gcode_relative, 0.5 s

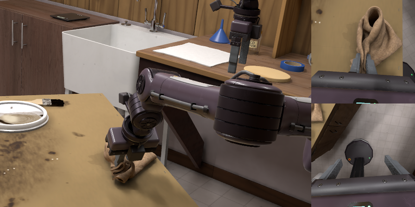R 358 -109 1166, 0 0 -100, 0 -100 0, 110. L 532 202 948, 35 -36 -86, -71 -70 0, 13. Camera 105 1173 1492, 33 -88 -34, -92 -38 11

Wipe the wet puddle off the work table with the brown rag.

T1 G91 G1 X0.0 Y-0.1 Z0.0
T2 G91 G1 X38.5 Y4.0 Z0.9 A0.0 B0.0 C0.0 S6.8
